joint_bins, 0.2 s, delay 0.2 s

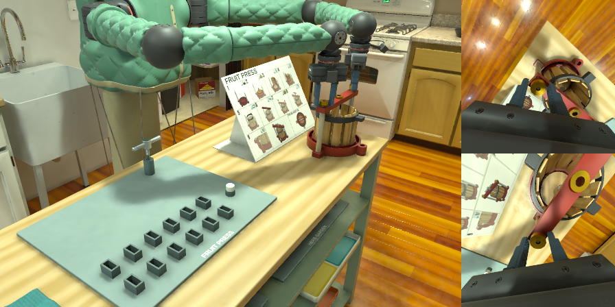R joints 91 21 -90 83 -90 90 -74, 872 19 199, 0 0 -100, 70 72 0, 38. L joints 89 43 -87 90 89 -92 74, 873 247 201, 0 0 -100, 46 -89 0, 38. Torso joints 695. Base. Camera 1396 -1097 615, -57 69 -45, 77 63 0

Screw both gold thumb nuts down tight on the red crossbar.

128 128 129 128 128 129 44 89 128 128 128 128 128 128 212 89 127 128 128 128
